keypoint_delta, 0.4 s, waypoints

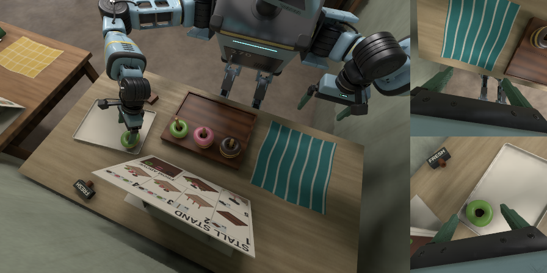R -301 631 318, -43 87 -25, -51 0 86, 95. L 363 484 315, 0 100 0, -94 0 34, 110. Base. Camera 1509, 0 91 42, 100 0 0

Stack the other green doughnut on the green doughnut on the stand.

R496556498500498498502500499 L500500500
